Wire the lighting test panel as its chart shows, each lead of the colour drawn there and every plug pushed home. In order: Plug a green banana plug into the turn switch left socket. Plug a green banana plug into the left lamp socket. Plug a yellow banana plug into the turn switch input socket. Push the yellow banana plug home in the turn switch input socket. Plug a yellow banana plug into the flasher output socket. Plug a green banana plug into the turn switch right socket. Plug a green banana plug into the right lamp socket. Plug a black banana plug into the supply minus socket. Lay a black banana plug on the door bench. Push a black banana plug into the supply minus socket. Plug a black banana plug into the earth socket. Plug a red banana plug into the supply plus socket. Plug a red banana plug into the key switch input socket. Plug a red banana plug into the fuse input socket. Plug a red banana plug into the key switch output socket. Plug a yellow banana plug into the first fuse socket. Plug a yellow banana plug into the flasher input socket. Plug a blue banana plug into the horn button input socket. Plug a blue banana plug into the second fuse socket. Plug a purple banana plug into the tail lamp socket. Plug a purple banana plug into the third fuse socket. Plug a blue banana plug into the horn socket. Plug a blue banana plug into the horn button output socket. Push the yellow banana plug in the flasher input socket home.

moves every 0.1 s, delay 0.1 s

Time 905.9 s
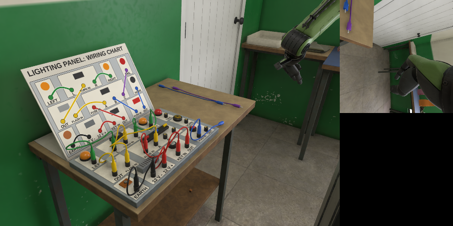C528 R623593491561579506488501599011t515529625i515565626m507544574r490540566e651503483

hold
B500500502
B500500510
B500500523
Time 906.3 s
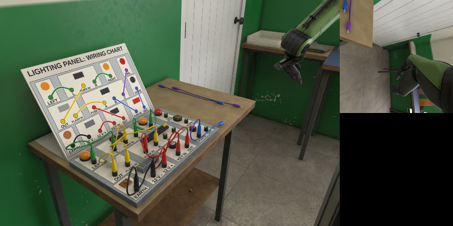C528 R622593491561579506489501599011t515529625i515565626m507544574r490540566e651503483

B500500536
R498499500 B500500546
B500500556
B500500564
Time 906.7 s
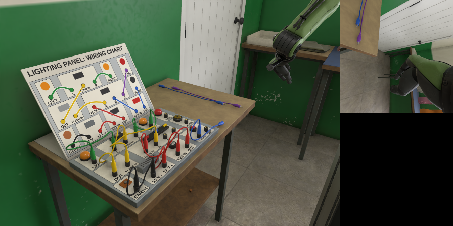C528 R610593491560579513477501597011t515529625i515565626m507544574r490540566e641503485

R499500499 B500500570
B500500575
B500500578
B500500579
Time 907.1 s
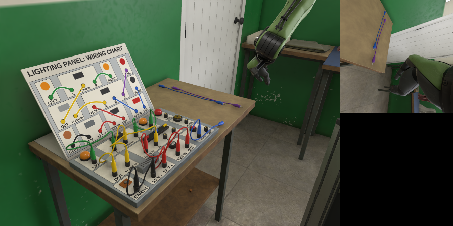C528 R586593486556579525457501590011t515529625i515565626m507544574r490540566e619504488

R500500500500499500500 B500500578
B500500574
R500499500500500500500 B500500569
B500500562
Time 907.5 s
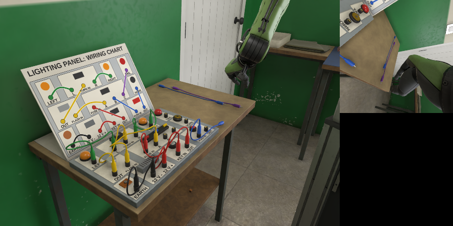C528 R563593476549579537437501578011t515529625i515565626m507544574r490540566e594503485

R501500500 B500500554
B500500544
B500500533
B500500521
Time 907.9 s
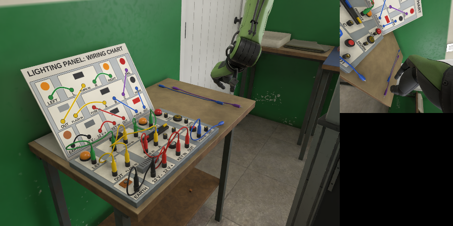C528 R549593467542579544427501568011t515529625i515565626m507544574r490540566e578503480

B500500510
R501500501
hold
hold
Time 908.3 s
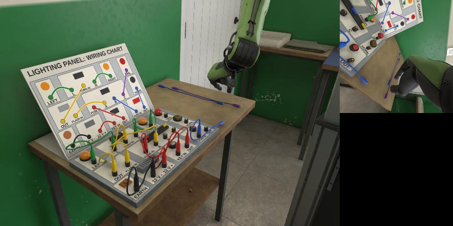C528 R547593465541579545425501566011t515529625i515565626m507544574r490540566e574503478

hold
hold
R500504500e500504500
R500511500e500511500
R500519500e501519499
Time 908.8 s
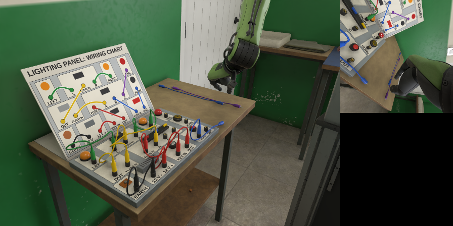C528 R547594465541579545425501566011t515529625i515565626m507544574r490540566e574504478

R501525499e502524499
R501528499e503527498
R500525499e501525499
R501522500e500522500
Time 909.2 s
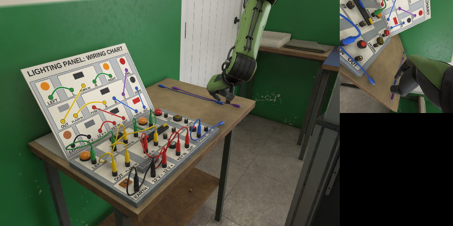C528 R547605465542579545425502566011t515529625i515565626m507544574r490540566e574514478

R501523500e500522500
R500521499e499521500
R500514499e498516501
hold
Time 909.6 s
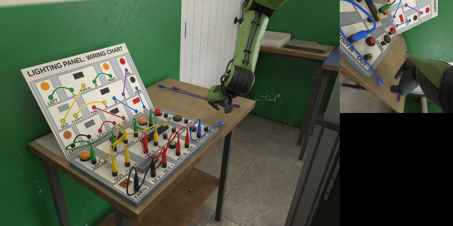C528 R547614465541579545425502566011t515529625i515565626m507544574r490540566e574523478

R500501500
hold
hold
hold
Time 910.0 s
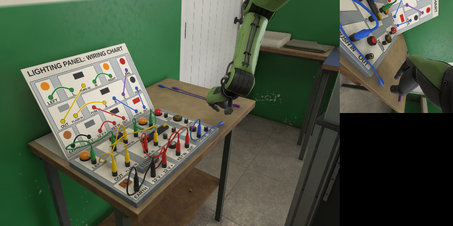C528 R547615465541579545425501566011t515529625i515565626m507544574r490540566e574525478

R500503500e500504500
R500510499e500511500
R501517500e500518500
R501521500e500521500
R500519500e500519500
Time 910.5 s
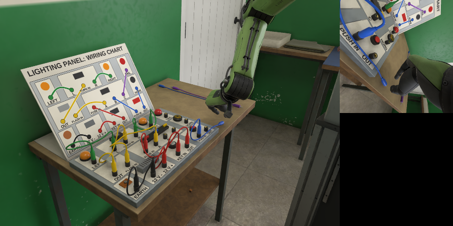C528 R547619465541579545425501566011t515529625i515565626m507544574r490540566e574529478

R500512499
hold
R500500500
hold
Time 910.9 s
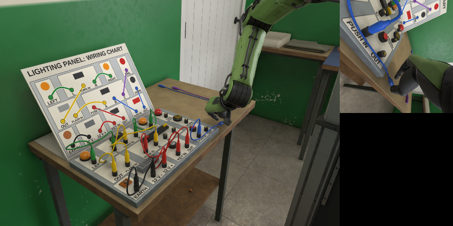C528 R547624465541579545425502566011t515529625i515565626m507544574r490540566e574534478

hold
hold
R500501500500500501500
R500502500499500501500
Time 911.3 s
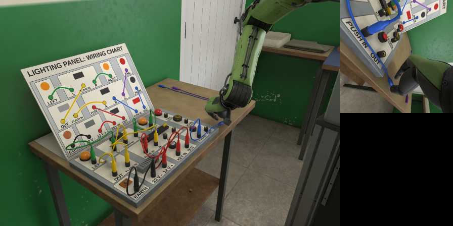C528 R547624465541579545425502566011t515529625i515565626m507544574r490540566e574534478

R500504500498501502500
R500505500498501502500
R500505500498501502500
R500504499498501502500
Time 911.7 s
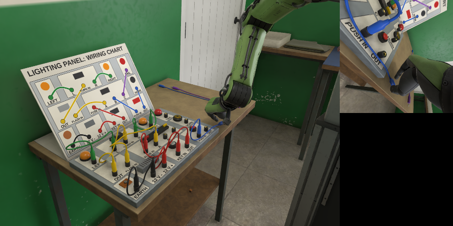C528 R547626465540581543426502567011t515529625i515565626m507544574r490540566e574534478

R500503499499501502500
R500502500499501501500
hold
hold
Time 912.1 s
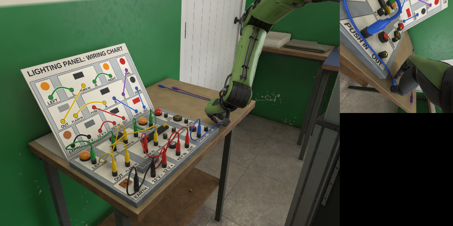C528 R547627465539583540427502568011t515529625i515565626m507544574r490540566e575534478

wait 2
R501500499t500505500i501495500
Ri501494500
Rt500505500i501494500
R500500500t500505500i500494500
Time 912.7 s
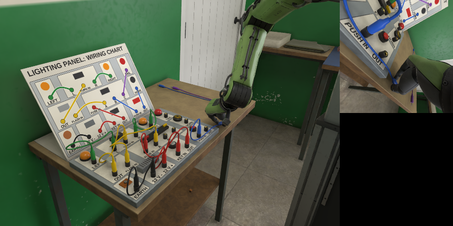C528 R547627465539583540427502568004t515533625i516561626m506544574r490540566e575534478

Rt500503500i500497500
Rt501510497i502489496m500500499r500500499
Rt503520492i504479491m500500497r500500497
Rt503528487i505473486
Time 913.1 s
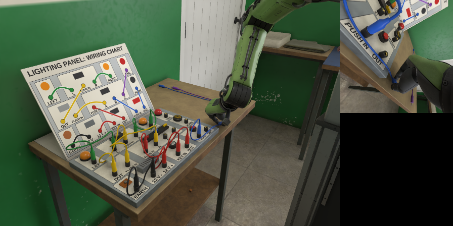C528 R547627465539583540427502568001t515535625i516558626m507544574r490540565e575534478

Rm500500497r500500497
Rt503527488i504472486m500500497r500500497
Rm500500497
Rt505526489m500500497r500500497
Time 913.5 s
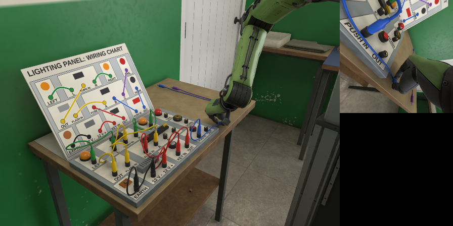C528 R547627465539583540427502568000t513537624i517558625m507544569r490540561e575534478

hold
Rt506526489m500500497r500501497
hold
hold
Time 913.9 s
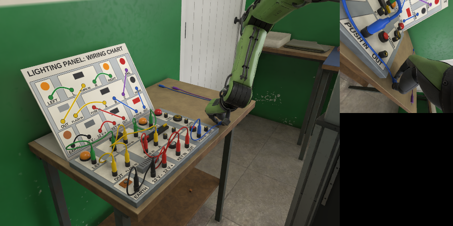C528 R547627465539583540427502568000t513536624i517557625m507544566r490541558e575534478

Rt506527489m500500497r500501498
hold
hold
hold
R500499499
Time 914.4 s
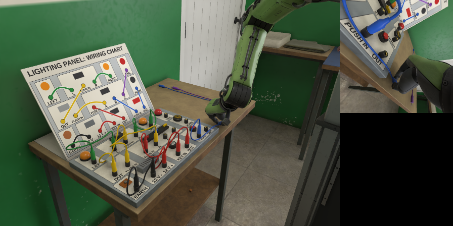C528 R547627465539583540427502568000t514536624i517558625m507544563r490542556e575534478

R500497499501499500500t507527488m500501500r500501500
R500495499
R500494499501498500500
R500492499502497500500
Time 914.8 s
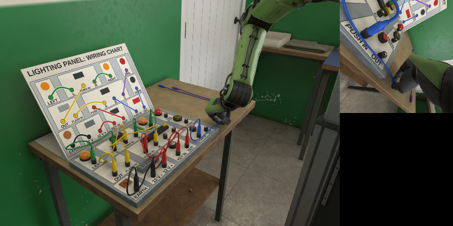C528 R547626465539583541426502567000t515536624i517558625m507545563r490543556e574534478

R500491499
R500493499501499499500
R500495500501499499500
R500498500
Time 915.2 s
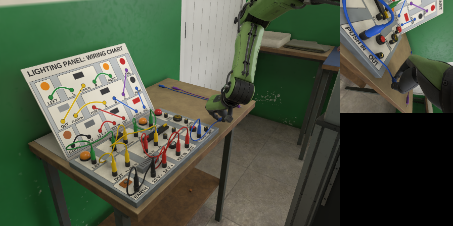C528 R547622464539581543424501565000t515536624i517558625m507545563r490543556e572532479

hold
hold
hold
R500499499
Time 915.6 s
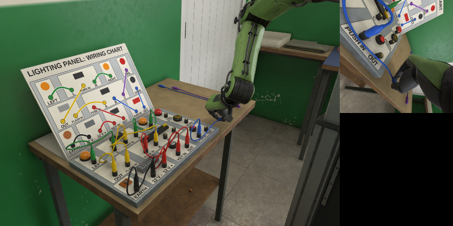C528 R547622465539581544424501565000t515536624i517558625m507545563r490543556e572531479

hold
R500496500
R500491500e499491501
R500483500e500484500
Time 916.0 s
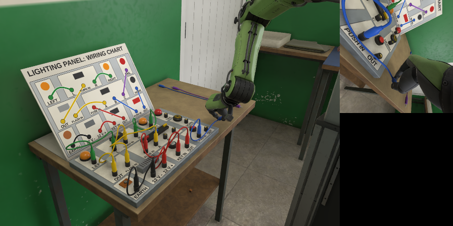C528 R547621465538581544424500565000t515536624i517558625m507545563r490543556e572531479

R501477500e500477500
R501472500e497473501
R500473500e497474501
R499475500e499476500
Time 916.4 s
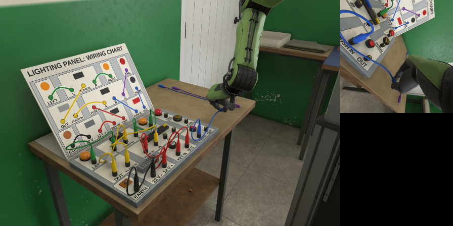C528 R547610464538581544424500565000t515536624i517558625m507545563r490543556e571522480

R499477500e499478500
R499477500e500478500
R500477500e500478500
R500478500e500478500
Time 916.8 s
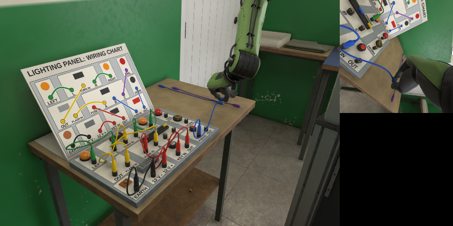C528 R547601464538581545424500565000t515536624i517558625m507545563r490543556e571512480

R500479500e501479500
R500482500e502481499
R500488500e502487499
Rt507527488
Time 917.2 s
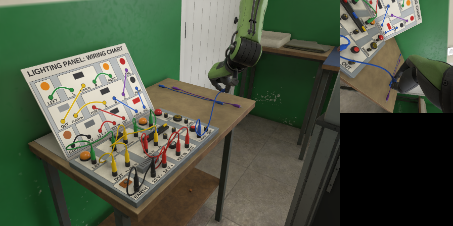C528 R547592464538581544424500565000t515536624i517558625m507545563r490543556e572502480

hold
hold
hold
Rt502527488
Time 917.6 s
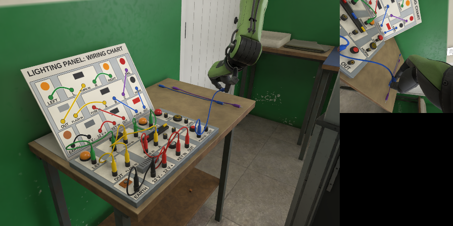C528 R547592465538581544424501565000t519536624i517558625m507545563r490543556e572501479

hold
hold
hold
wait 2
R498500495499500500500
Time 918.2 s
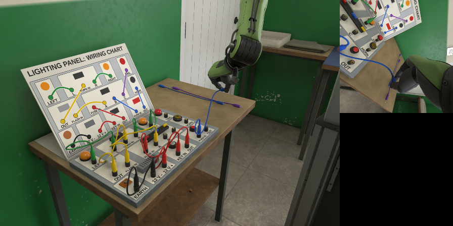C528 R547592464538581544424501565000t519536624i517558625m507545563r490543556e572501479

R496501489498499500500t501526488
R493500479496497499500
R491499471493494498500
R490497466490490497500
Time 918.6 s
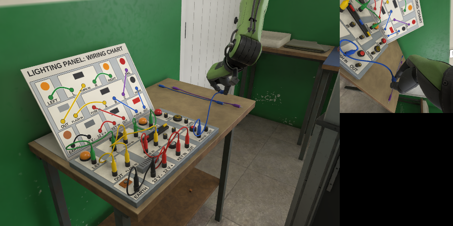C528 R544592458538583542422504562000t519536624i517558625m507545563r490543556e572504478

R491495466489487497500t500526488
R491494469489485497500
R491494472489485498500
R489494474490484498500
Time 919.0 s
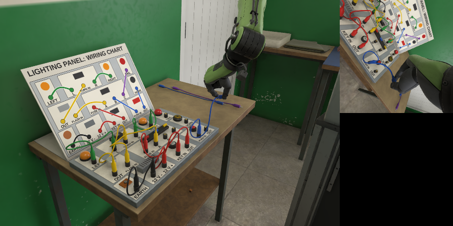C528 R540590443533587536412516544000t518536624i517558626m507545563r490543556e569504478

R488495476490484499500
R485498477491483499500
R482500477491483500500
R479501478491483501500
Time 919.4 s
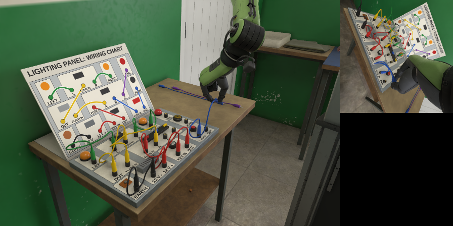C528 R534589432526591531404522518000t517537624i517558626m507545563r490543556e562500479

R477502480491483501500
R475505482491483501500
R474507483491483500500
R472509486491484500500t501525489i505471486
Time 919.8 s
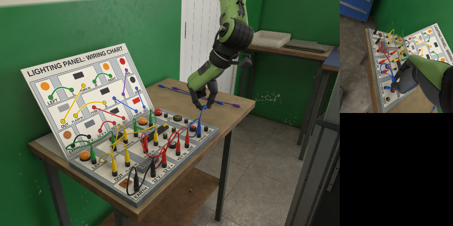C528 R524590424519595524403521491000t517537624i517558626m507545563r490543556e550494477

R471510490491485500500
R471511493492486499500
R473511497492487499500
R476510500492489498500
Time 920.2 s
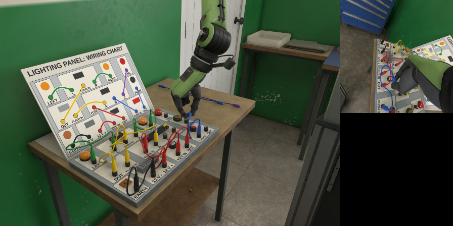C528 R513595419515597517408520467000t516537624i516558626m507545563r490543556e537488474

R479509502491491498500
R482508505491492497500
R484507508491494496500
R488506510490496496500
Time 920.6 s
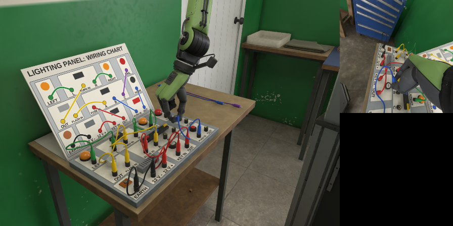C528 R504598421518598507414519453000t516537624i516558626m507545563r490543556e532485471

R491505511489498495500
R495504514488500495500
R497504516488502495500
R498504517486505496500
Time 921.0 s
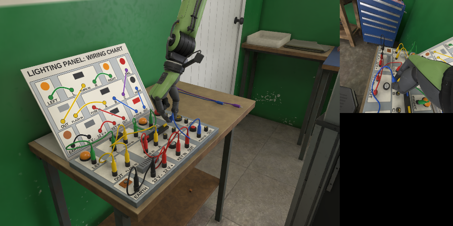C528 R501600425525596491416517448000t516537624i516558626m507545563r490543556e533486472

R497503517485507497500
R497504516484509499500
R496505514485511500500
R496506511485512501500
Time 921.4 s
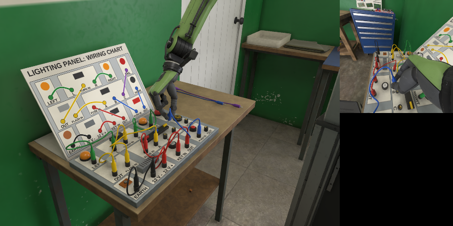C528 R500601432526591467411509455000t516537624i516558626m507545563r490543556e542493475

R495507508485512501500
R496508506486511502500
R496509504488510502500
R497508503490509502500
